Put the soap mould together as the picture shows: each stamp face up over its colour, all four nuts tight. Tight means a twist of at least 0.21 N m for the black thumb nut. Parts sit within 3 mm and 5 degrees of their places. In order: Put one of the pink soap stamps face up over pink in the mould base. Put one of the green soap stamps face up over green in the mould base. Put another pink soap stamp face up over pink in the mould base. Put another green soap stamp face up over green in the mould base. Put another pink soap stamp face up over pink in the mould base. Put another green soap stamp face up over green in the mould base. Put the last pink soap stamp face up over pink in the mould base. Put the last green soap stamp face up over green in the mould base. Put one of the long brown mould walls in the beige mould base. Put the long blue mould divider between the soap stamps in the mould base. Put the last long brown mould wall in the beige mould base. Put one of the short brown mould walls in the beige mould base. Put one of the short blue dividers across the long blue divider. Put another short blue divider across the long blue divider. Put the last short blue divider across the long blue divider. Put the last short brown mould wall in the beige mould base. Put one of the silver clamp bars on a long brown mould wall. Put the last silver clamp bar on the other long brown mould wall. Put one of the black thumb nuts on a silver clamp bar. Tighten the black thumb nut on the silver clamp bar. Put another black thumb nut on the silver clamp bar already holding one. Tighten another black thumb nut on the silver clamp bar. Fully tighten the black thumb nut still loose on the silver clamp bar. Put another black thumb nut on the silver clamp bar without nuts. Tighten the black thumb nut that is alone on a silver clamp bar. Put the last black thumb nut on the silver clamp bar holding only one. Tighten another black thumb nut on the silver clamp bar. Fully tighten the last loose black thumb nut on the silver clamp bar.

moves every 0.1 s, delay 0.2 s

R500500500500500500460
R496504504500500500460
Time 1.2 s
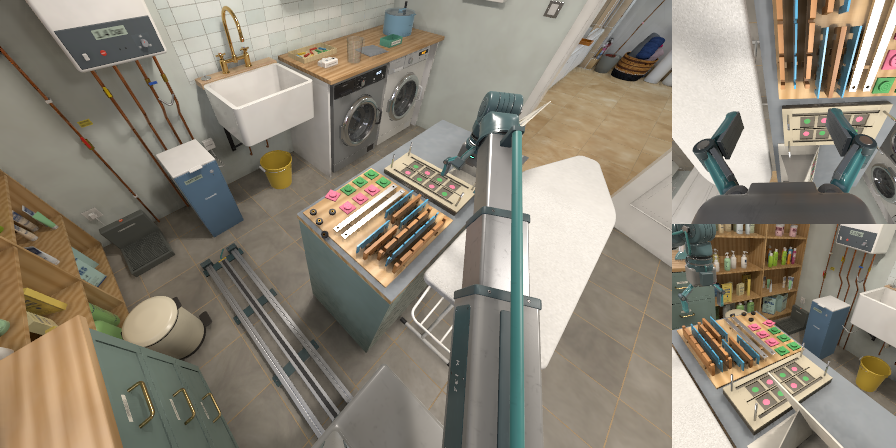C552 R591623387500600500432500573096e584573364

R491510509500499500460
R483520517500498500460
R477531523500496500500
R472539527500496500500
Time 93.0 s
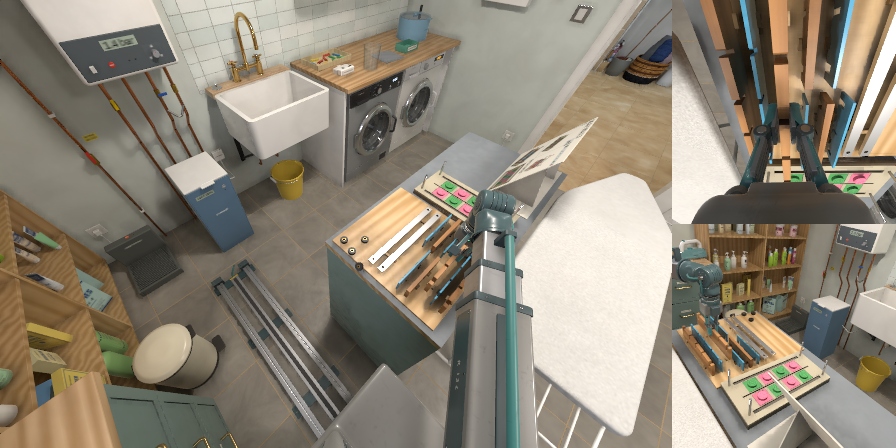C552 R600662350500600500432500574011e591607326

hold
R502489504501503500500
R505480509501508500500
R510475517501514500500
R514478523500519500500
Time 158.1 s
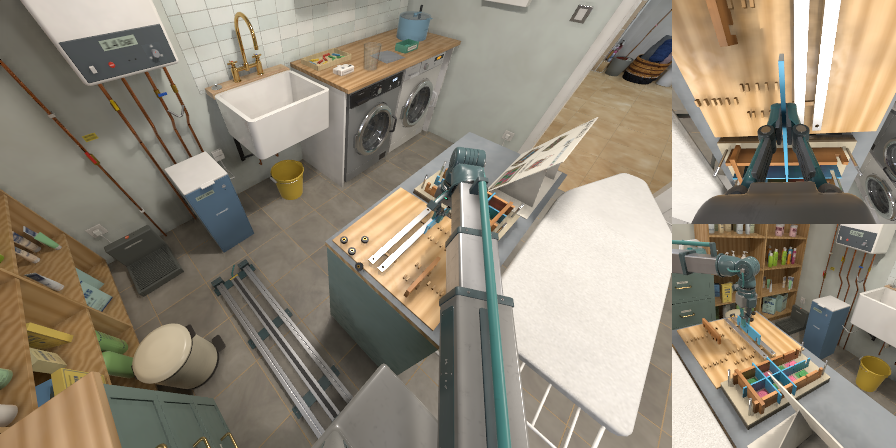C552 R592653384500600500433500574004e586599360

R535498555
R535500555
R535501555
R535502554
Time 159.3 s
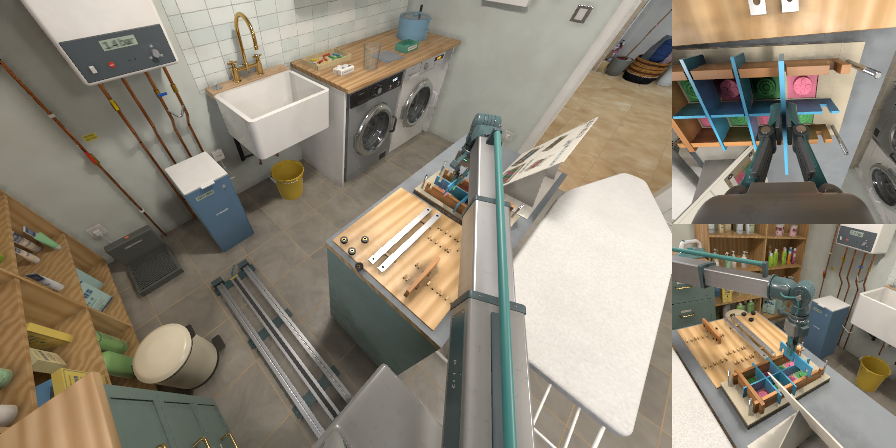C552 R622657431499600500434500576004e615601407

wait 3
R499502500
R499505500499500500500
R499508501
R500511501
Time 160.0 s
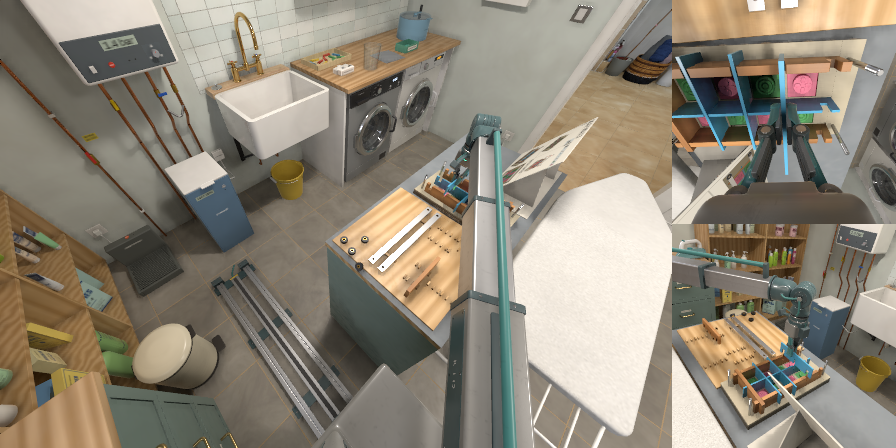C552 R623657431499600500434500576004e615602408

R500513500
R500515500
R500513500
R500511500
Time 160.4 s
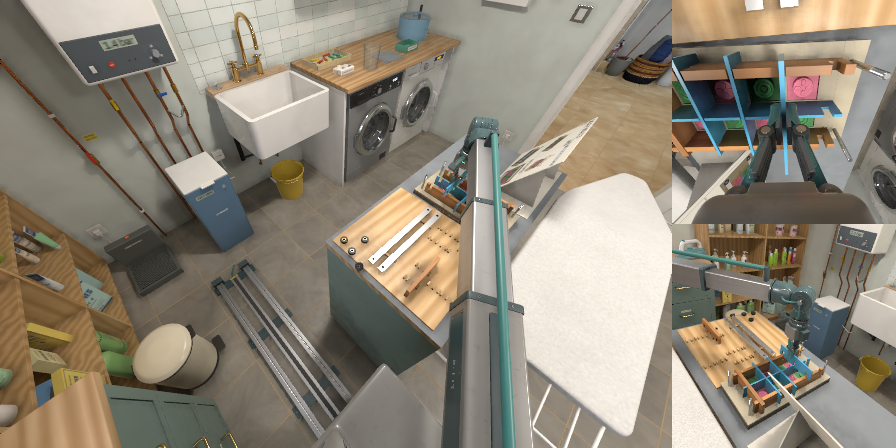C552 R622660431499600499434500576004e615605408

R500508500
R500508500
R500511500
R500513500
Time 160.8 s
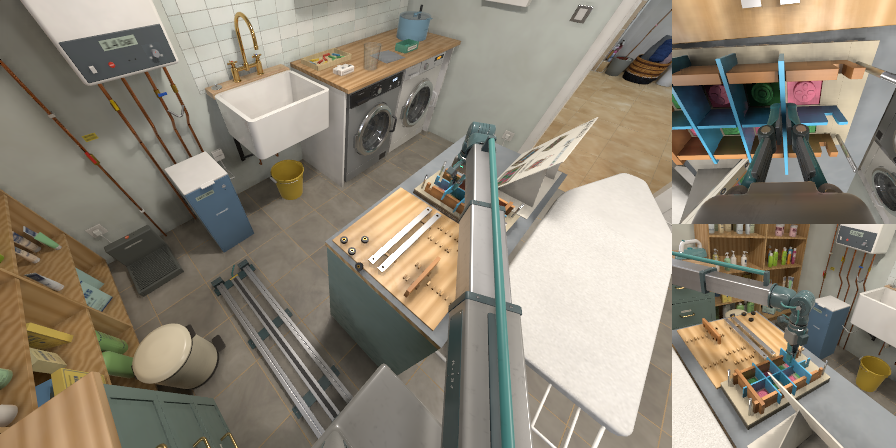C552 R622664431499600499434500576004e615609408

R500513500
R500511500
R500507500
hold
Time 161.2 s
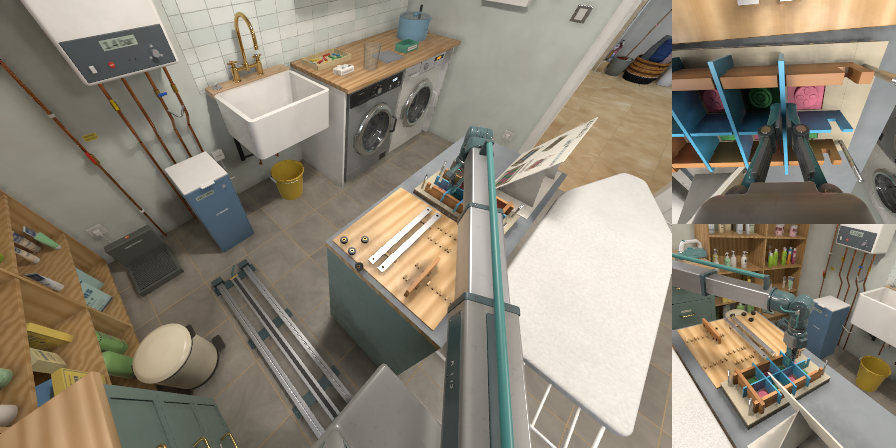C552 R622668431499600499434500576004e615612408

hold
R500502500500500500514
hold
hold
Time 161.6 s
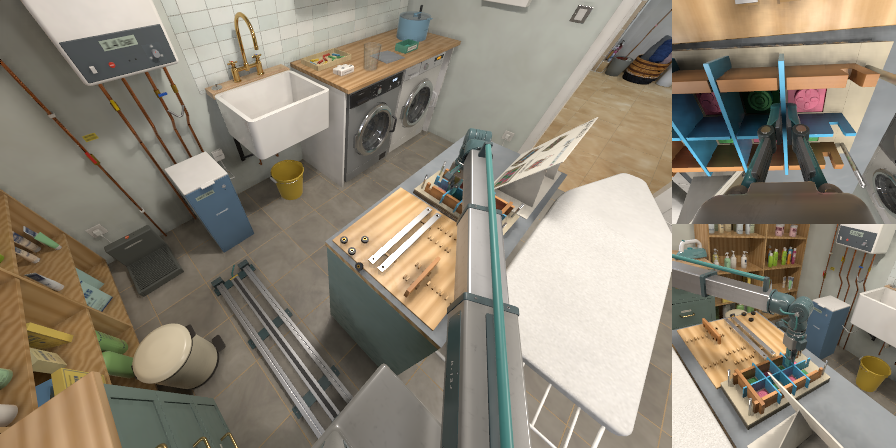C552 R623670431500600499434500576004e615613408

hold
hold
hold
R500498500
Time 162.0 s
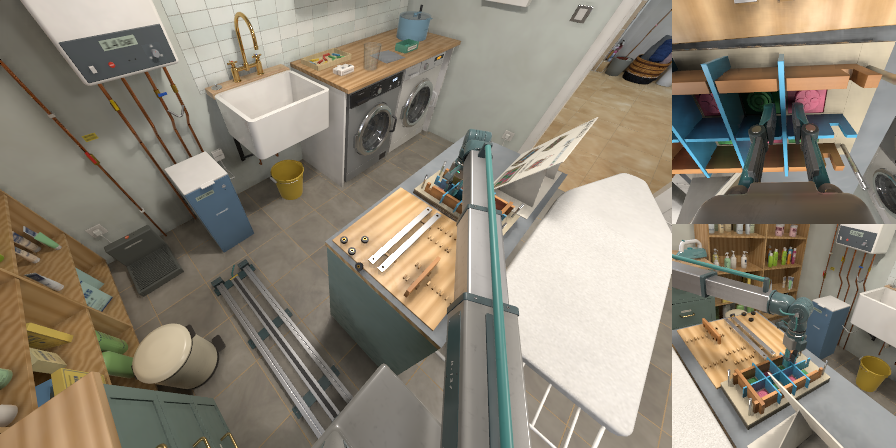C552 R622670431499600499434500576020e615614408

R500488500
R498477497
R492469486
R484468471
R477473456
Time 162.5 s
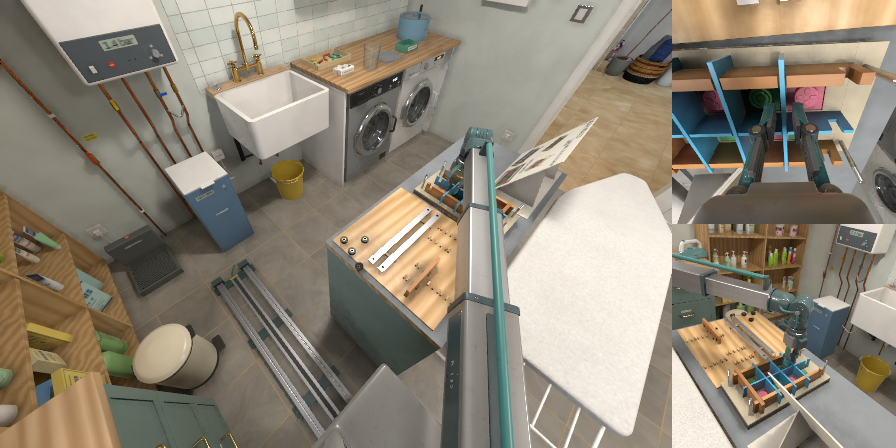C552 R622668431500600499434500576020e615611408

R472479447500499500500
R470487443
R469490442
R469493442
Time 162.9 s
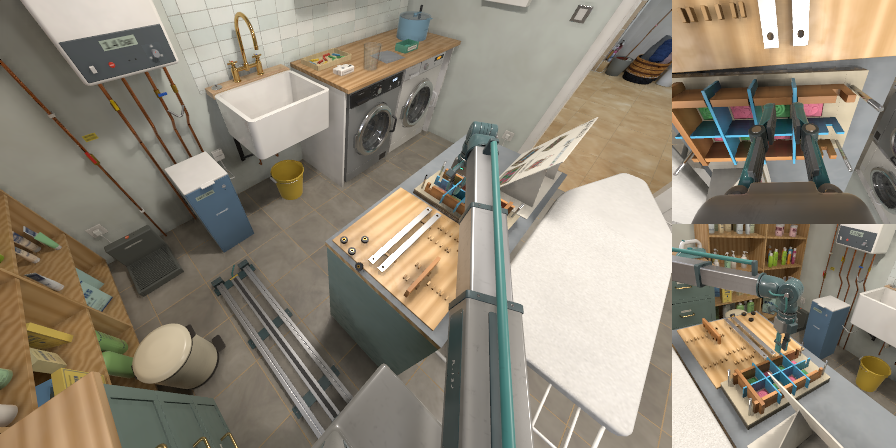C552 R616657419500600500434500575020e608602395

R469495441
R469497441
R469498441500499500500
R468499442
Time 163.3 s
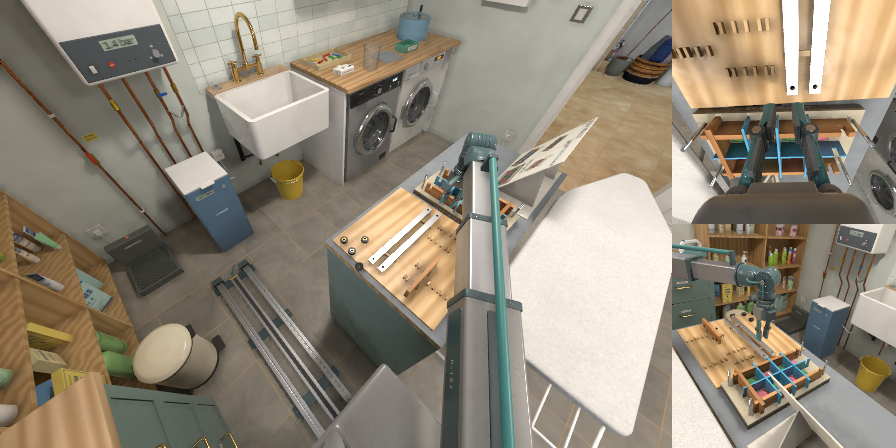C552 R605654399500600500434500575020e598600375

R469500442
R469501441
R469503441
R468505441
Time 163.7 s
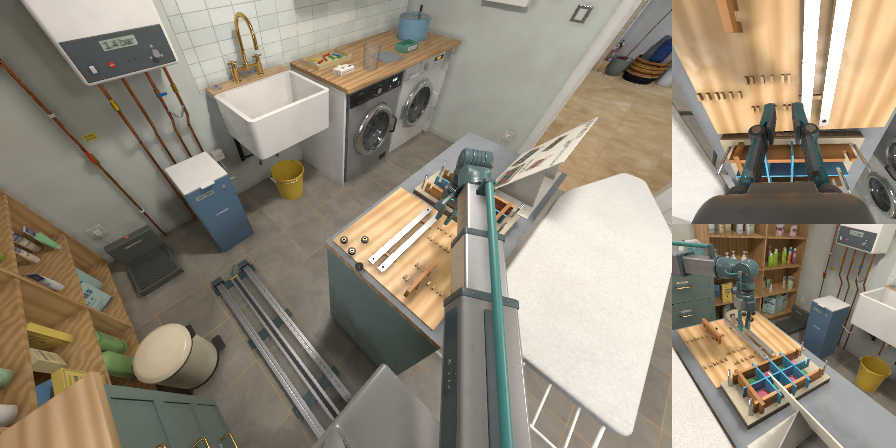C552 R594654379500600500433500574020e587600355

R468507442500499500500
R469510442
R470512443
R473516448
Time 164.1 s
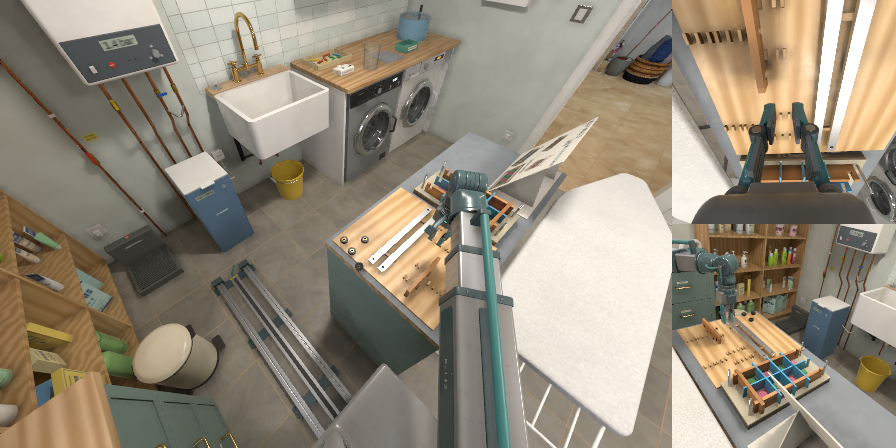C552 R583655358500600500433500574020e577601334

R477519456
R483522468
R489521480
R495515490
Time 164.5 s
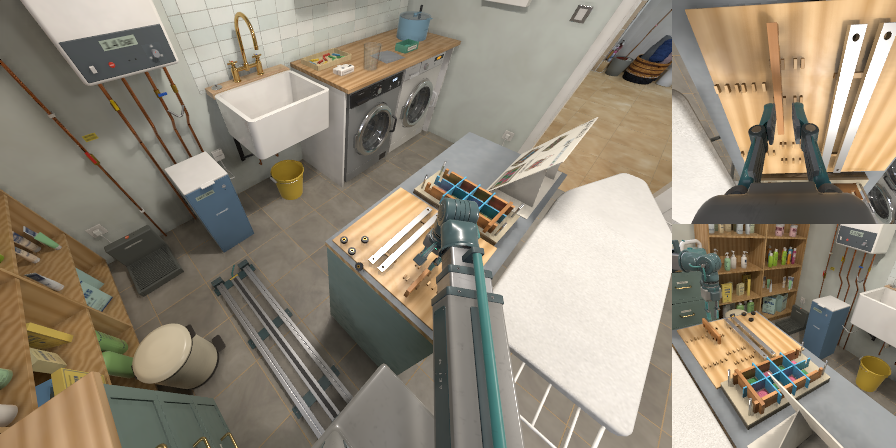C552 R573660340500600500432500574020e568606315

hold
hold
hold
R500507501
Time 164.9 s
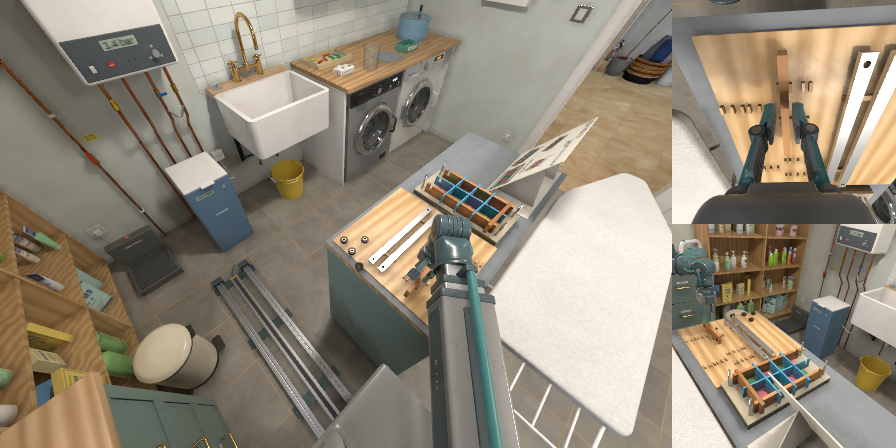C552 R570666335500600500432500574020e566611310

R500514502500499500500
R500519501
R500518501
R500515500
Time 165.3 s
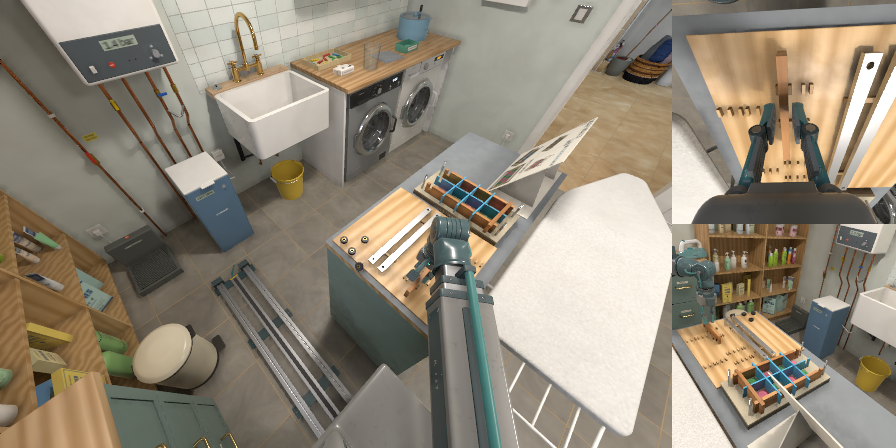C552 R570669335500600500432500573020e566612310

R500512500
R500507500
hold
hold
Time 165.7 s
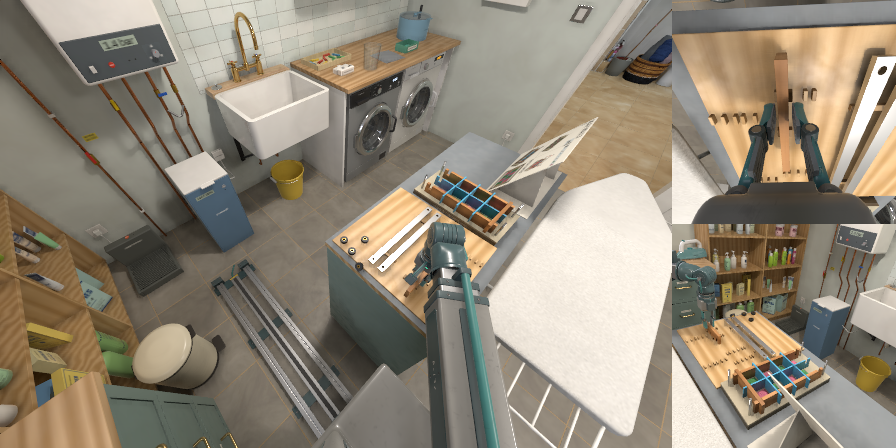C552 R570674335500600500432500573020e566617310

hold
R500500500500500500480
hold
hold
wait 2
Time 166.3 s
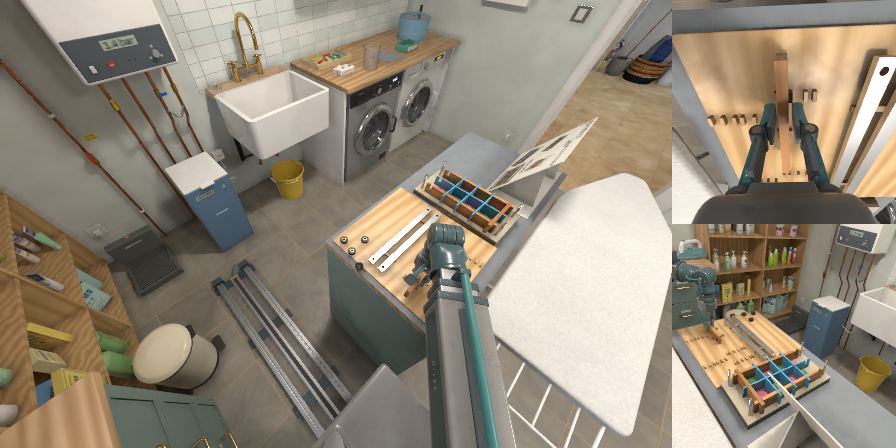C552 R570674335500600500432500573016e566617310

hold
hold
hold
hold
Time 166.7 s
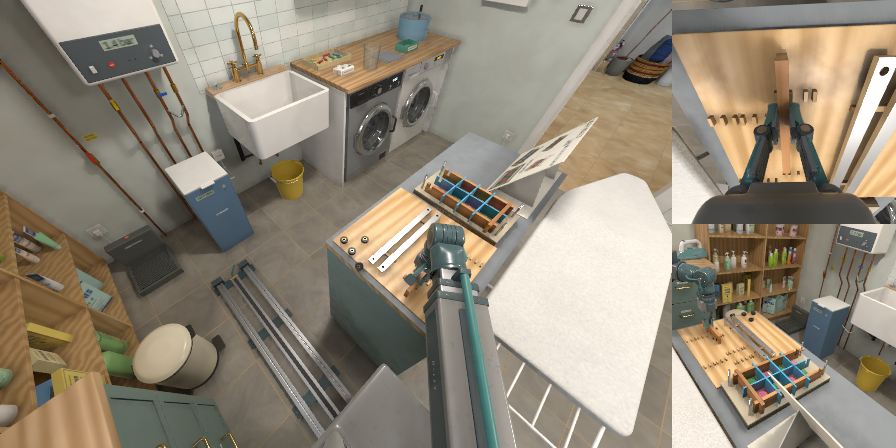C552 R570674335500600500432500573011e566617310

R500498500
R500495500
R500491500
R500485500
R500478500
R500471500
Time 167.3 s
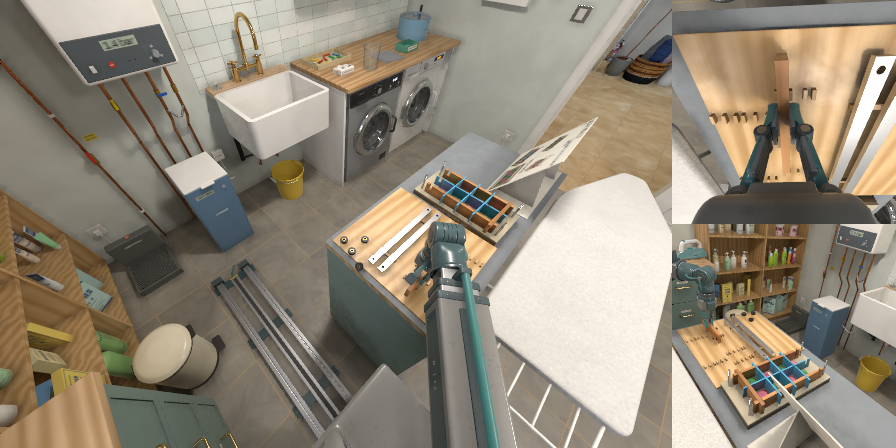C552 R570673335500600500432500573011e566616310

R500467500
R500470500
R500481500
hold
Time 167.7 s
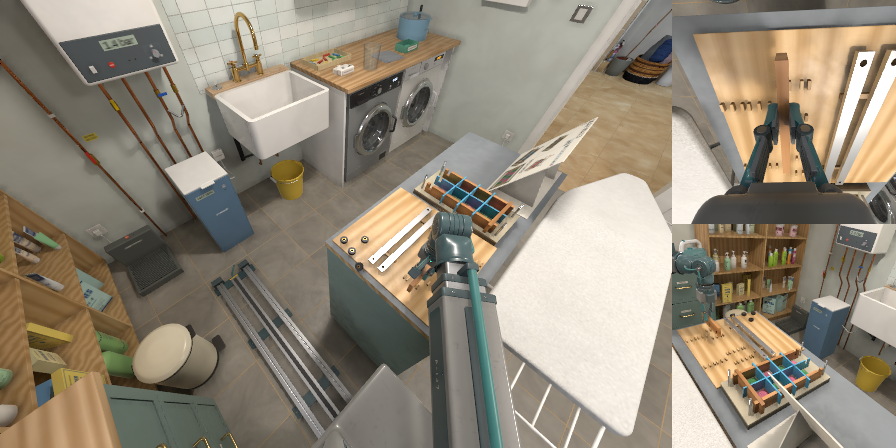C552 R570663335500600500432500573011e566609310

hold
hold
R504496511
R509492523
R515489541
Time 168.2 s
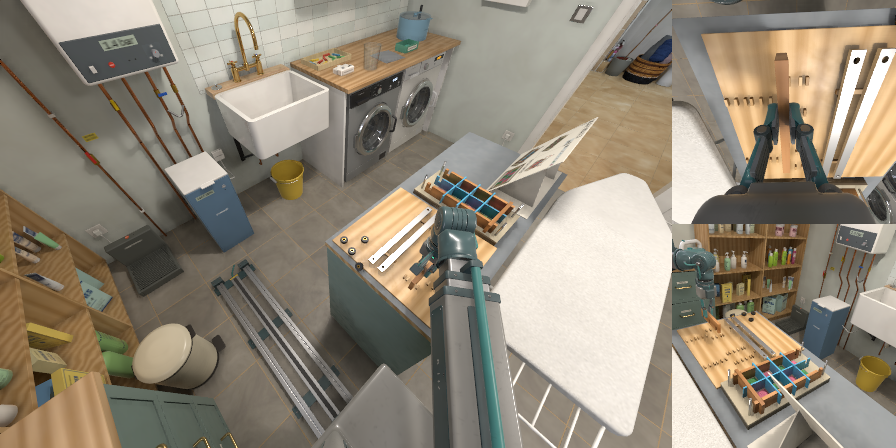C552 R570659335500600500432500573011e566605311

R520489553500501500500
R523490562
R525492566
R525493566
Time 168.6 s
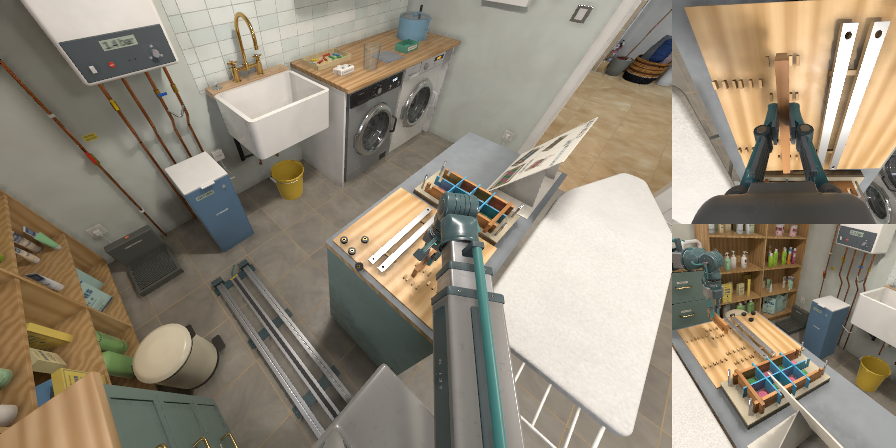C552 R575656346500600500432500573011e570603322

R524494566
R524494566500501500500
R525495566
R525496566
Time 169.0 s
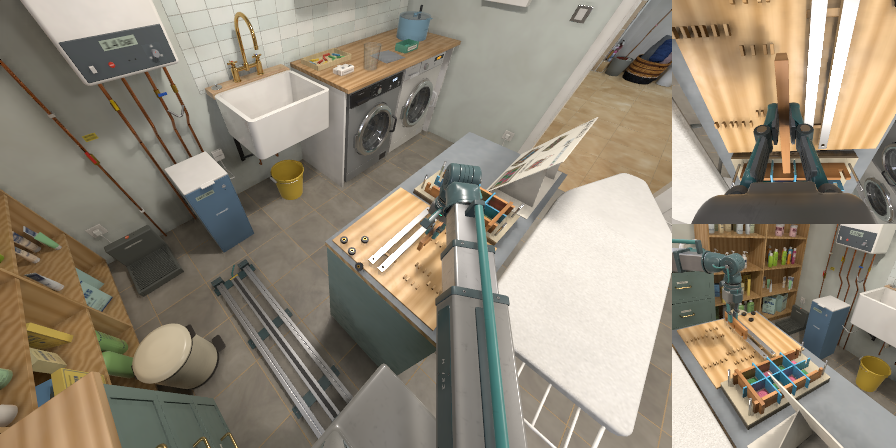C552 R583654369500600500432500574011e578600345

R525496566
R524497566
R525497566
R525499566501501500500
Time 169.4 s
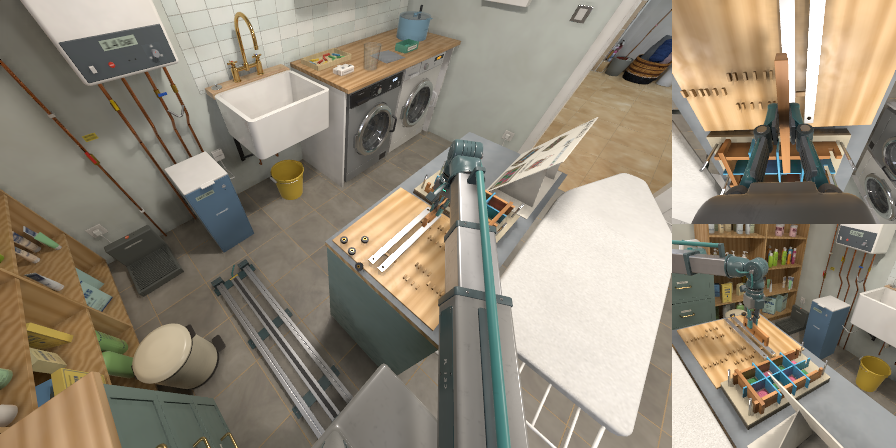C552 R591652389499600499433500574011e586598368

R525499566
R525501566
R525502565
R523504561
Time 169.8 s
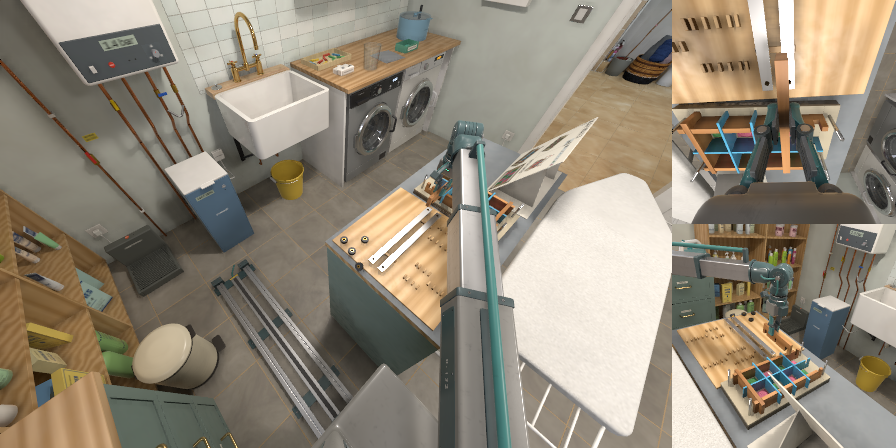C552 R600652414499600500434500575011e595597391

R520507555
R516510543
R511512531500501499500
R506509517
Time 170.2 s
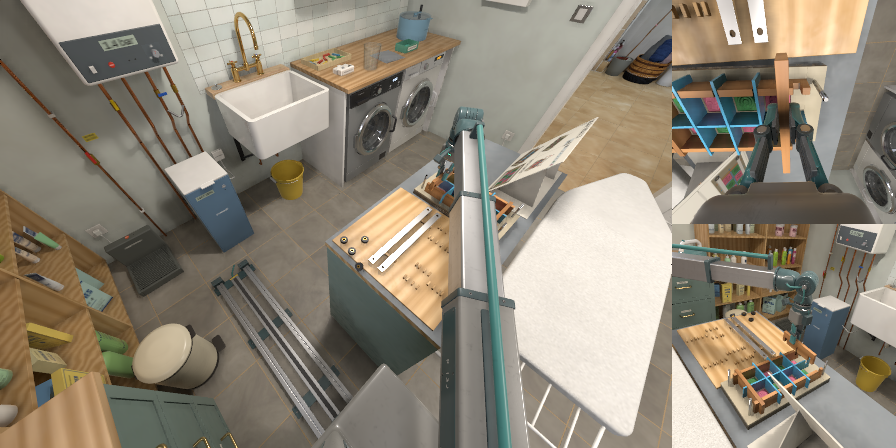C552 R609653436499600500434500575011e602598412

hold
R500501501501500500500
hold
hold
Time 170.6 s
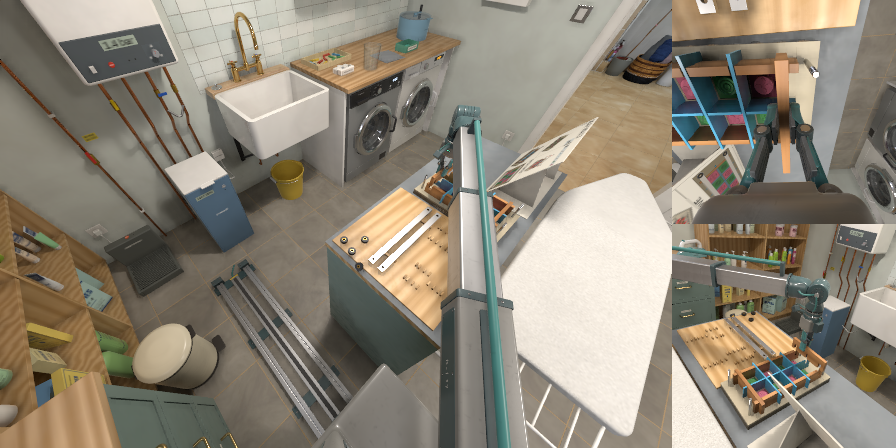C552 R612656444500600499434500575011e605601420

R500502500
R500505500
R500509500
R500511500
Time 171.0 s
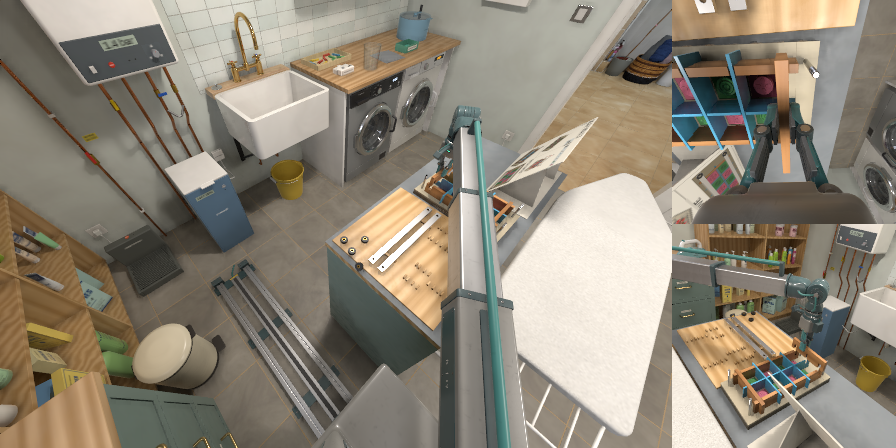C552 R612656444500600500434500575011e605601420

R500513500
R500515500
R500513500
R500511500
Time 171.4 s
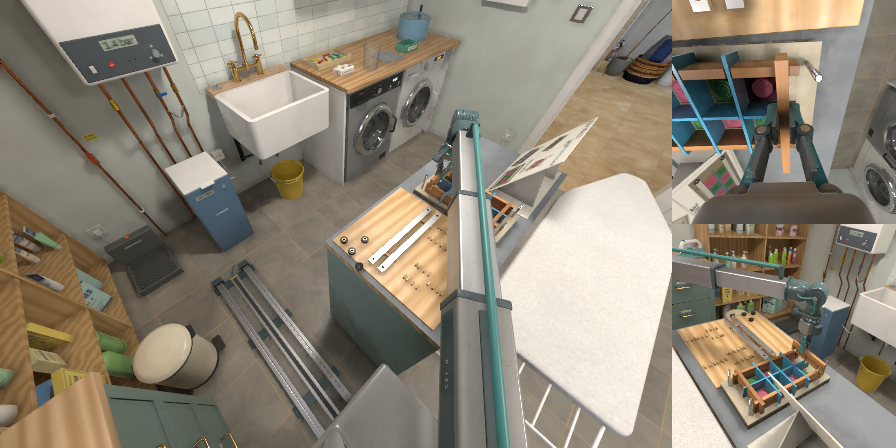C552 R612660444500600500434500575011e605604420

R500508500
R500508500
R500510500
R500513500
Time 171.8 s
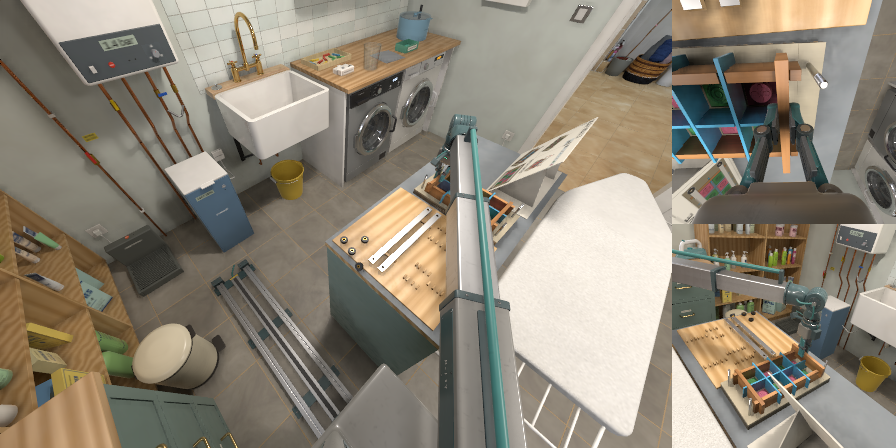C552 R612664444500600500434500575011e605608420

R500513500
R500511500
R500507500
hold
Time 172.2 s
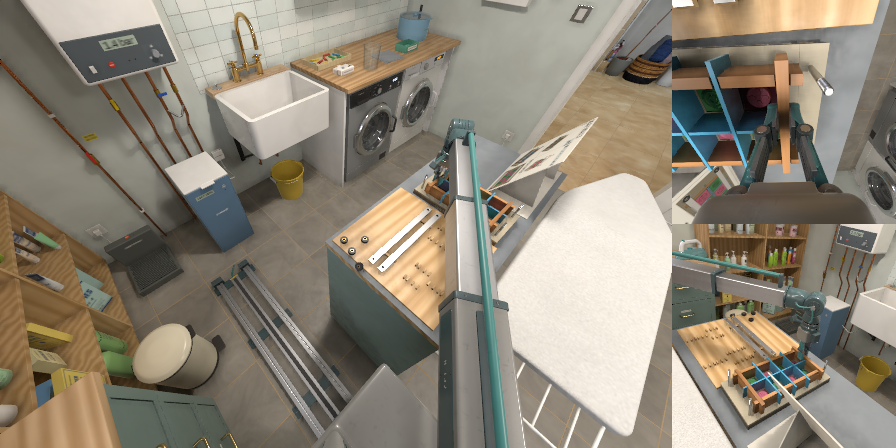C552 R612668444500600500434500575011e605612420

hold
R500502500500500500520
hold
hold
hold
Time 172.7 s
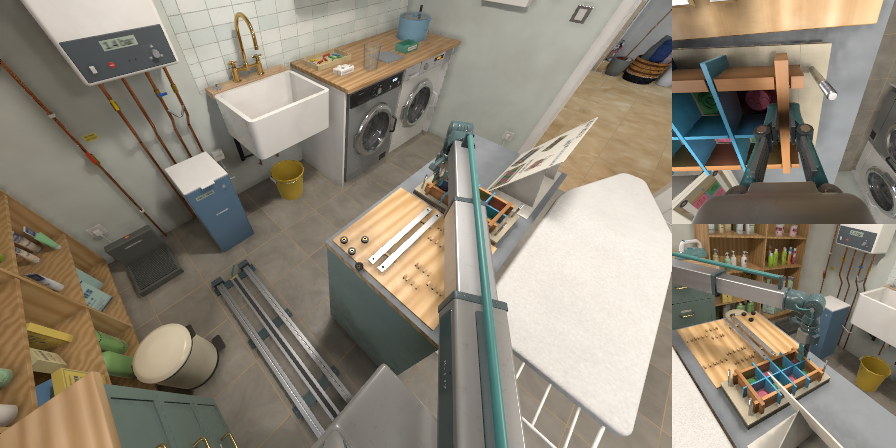C552 R612669444500600500434500575011e605613420

hold
hold
R500494500
R500483500
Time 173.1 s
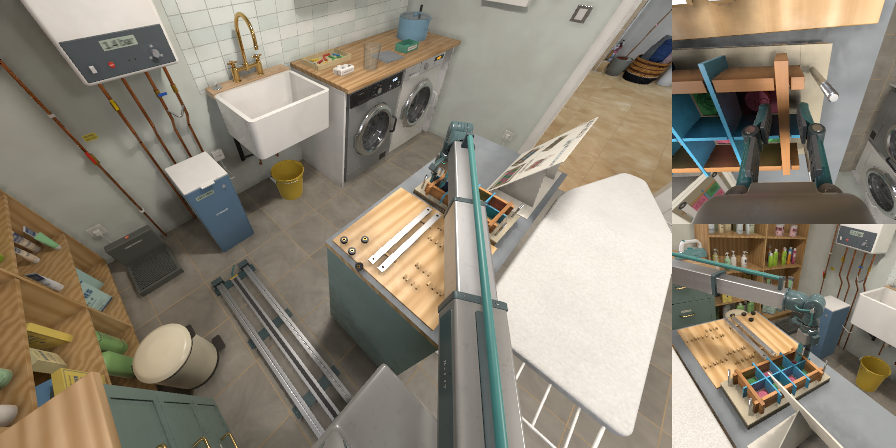C552 R612670444500600500434500575031e605613420

R498468497
R494456492
R486453482
R477457470
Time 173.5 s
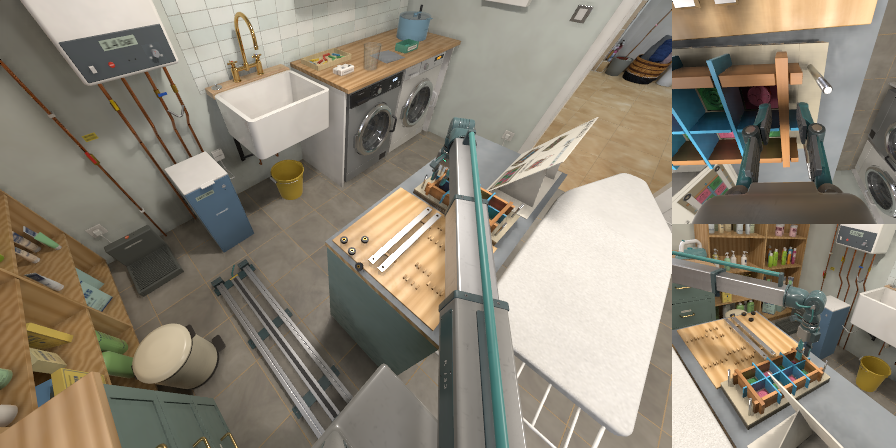C552 R612665444500600500434500575031e605609419

R469469459499499500500
R464482452
R463493449
R462500448500499500500
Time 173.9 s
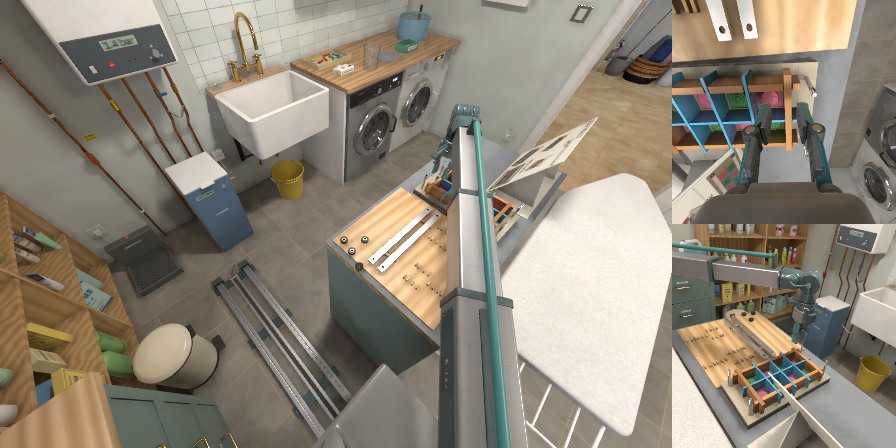C552 R606651437500600501434499575031e599596411

R461506448
R461511449
R462515449
R463518450
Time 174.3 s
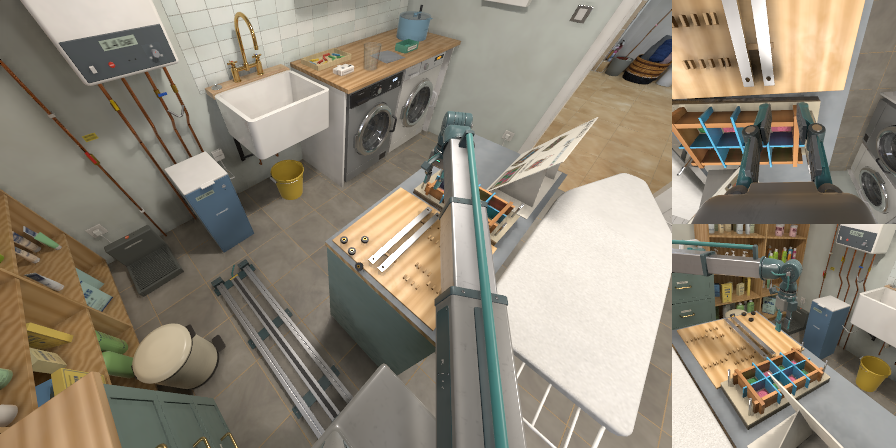C552 R592649418500600500433500574031e587595393

R464522451500499500500
R465527453
R468531457
R473533463
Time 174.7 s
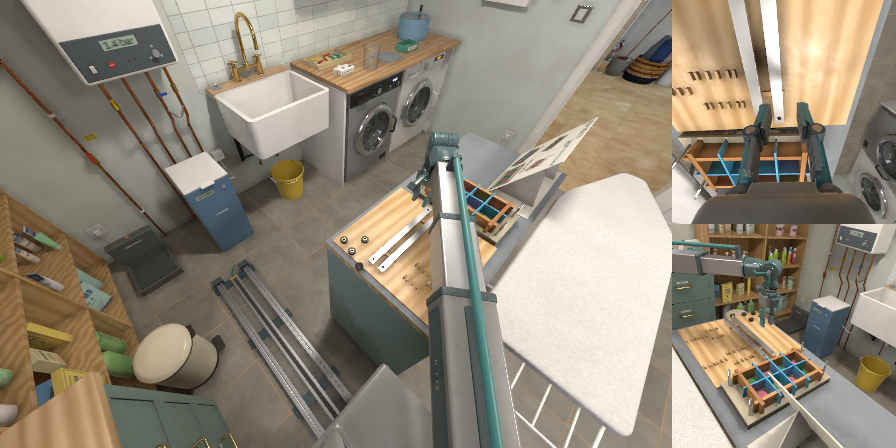C552 R579655400500600500433500574031e575601376

R479531473
R487529483
R493521491
R497512497
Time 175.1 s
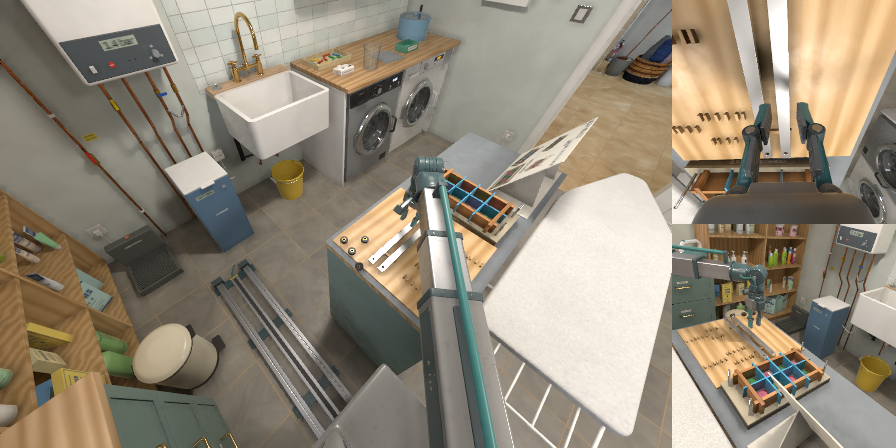C552 R569666387500600500432500574031e566610362

R499504499
hold
hold
R500508500499499501500
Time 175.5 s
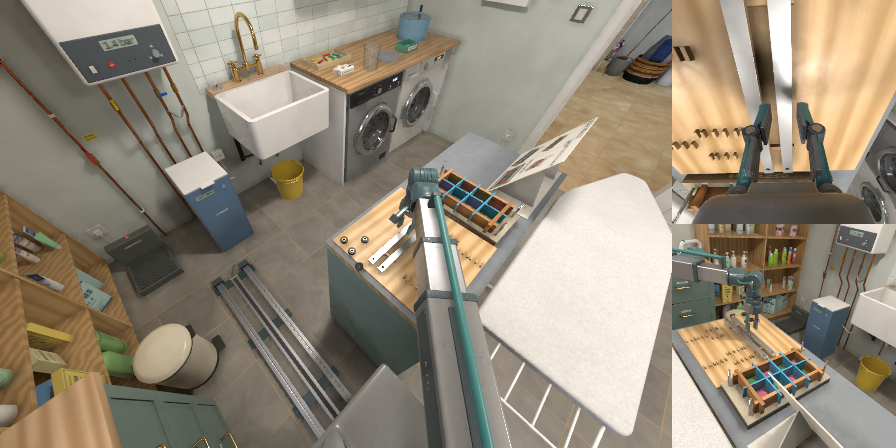C552 R567671385500600500432500574031e564615360

R501515501
R501519501
R500517501
R500513500
R500509500
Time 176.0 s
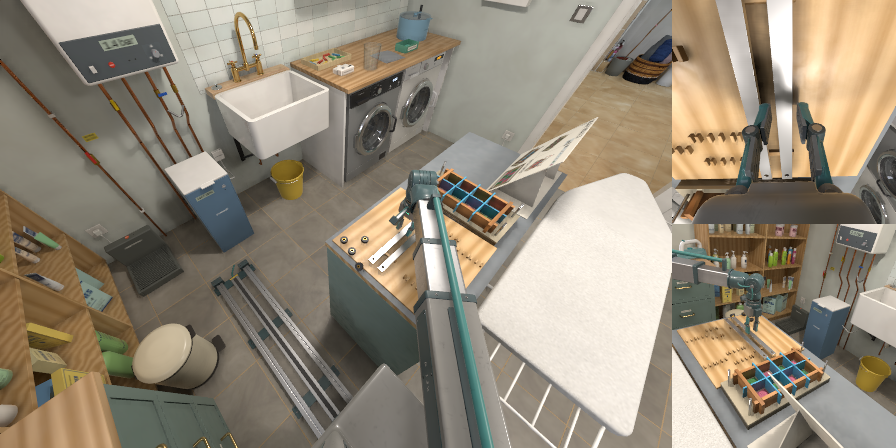C552 R567675385499600499432500573031e565618360

R500505500
hold
hold
hold
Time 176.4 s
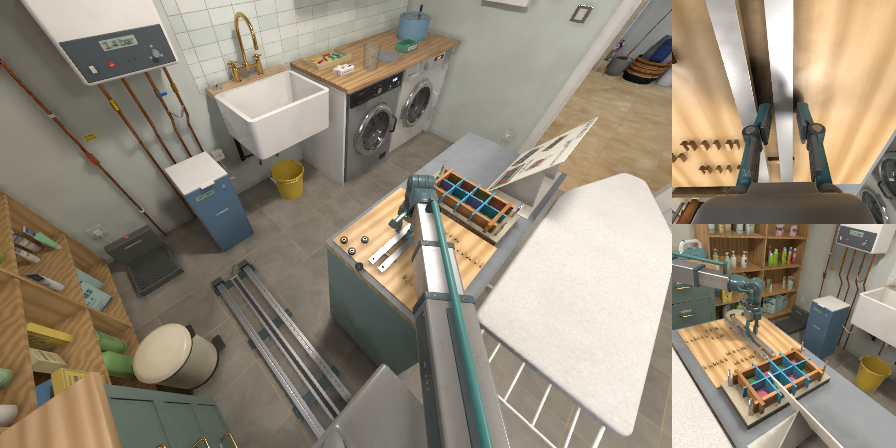C552 R567679385499600499432500573031e565621360

R500500500500500500469
hold
hold
hold
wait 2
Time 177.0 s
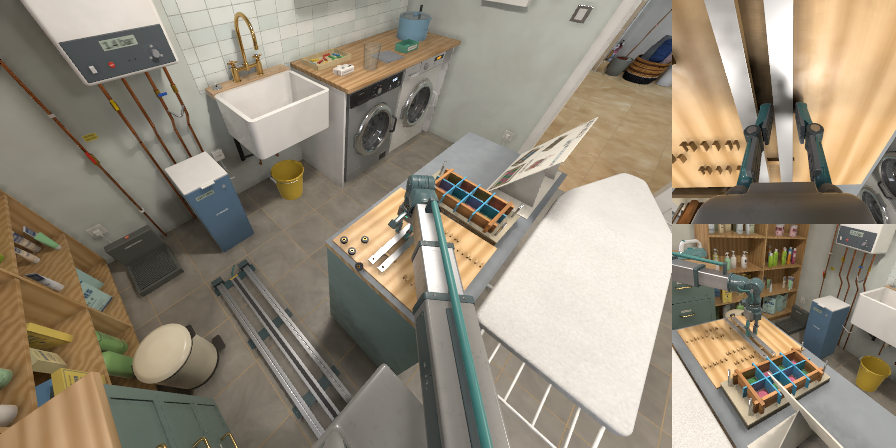C552 R567679385499600499432500573024e565621360

hold
hold
hold
R500498500
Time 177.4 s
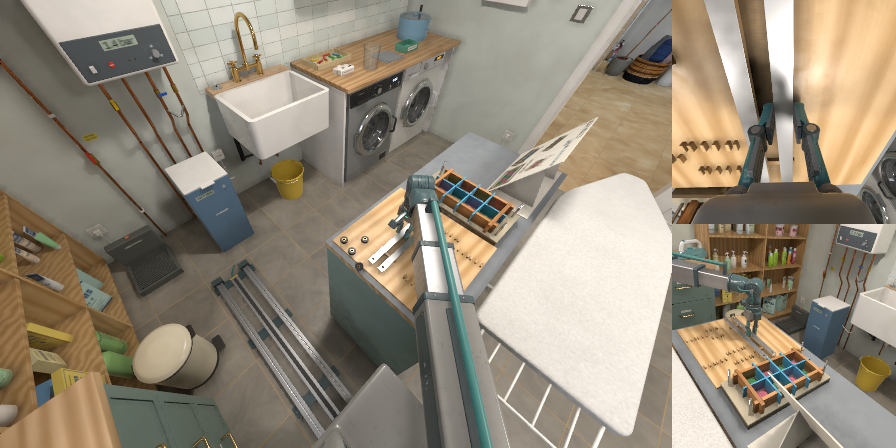C552 R567679385499600499432500573021e565621360

R500495500
R500490500
R500482500
R500473500
R500471500
R500480500
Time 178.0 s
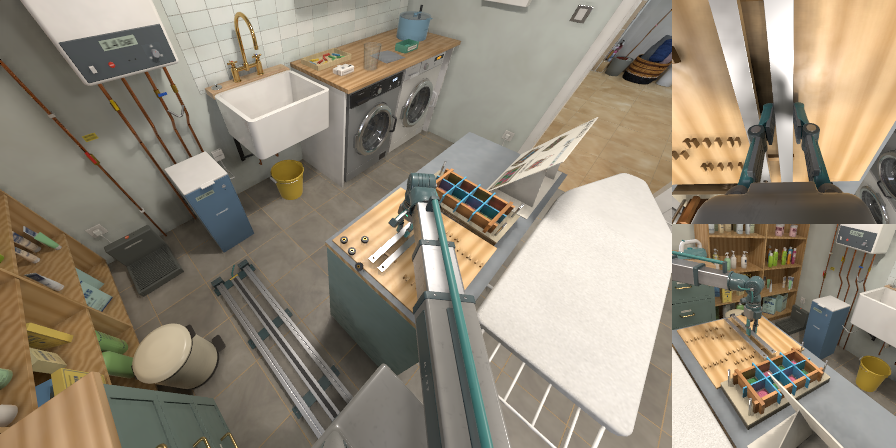C552 R567676385499600499432500573021e565619360

hold
hold
hold
R506491503500503500500
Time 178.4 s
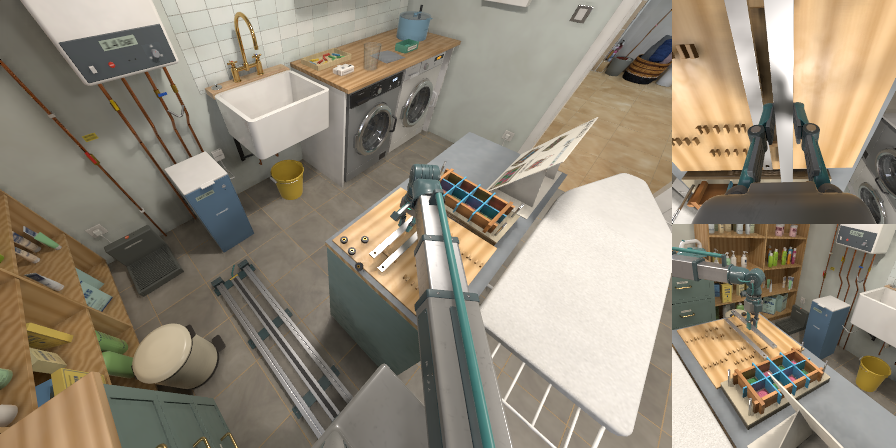C552 R567669385499600499432500573021e565613360

R514483508500508500500
R525478515500514500500
R534478520500518500500
R539481523500521500500
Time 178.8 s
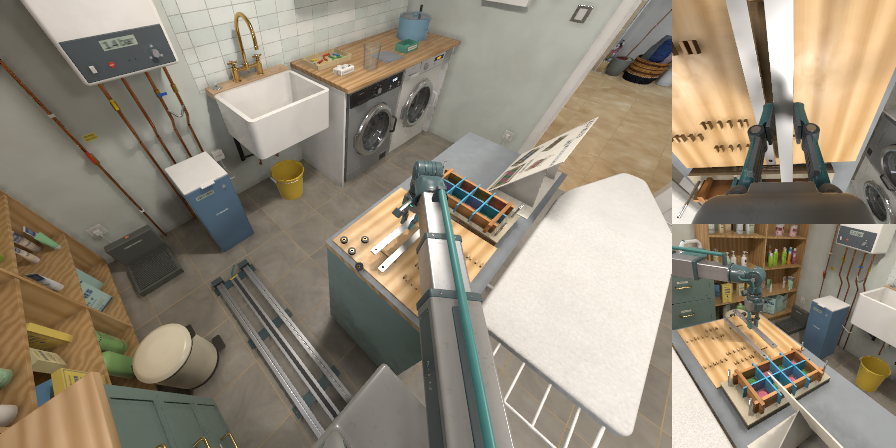C552 R570666386499600500436500577021e566611361

R541484524500522499500
R541487524500523499500
R541488524500522499500
R541489524500522500500
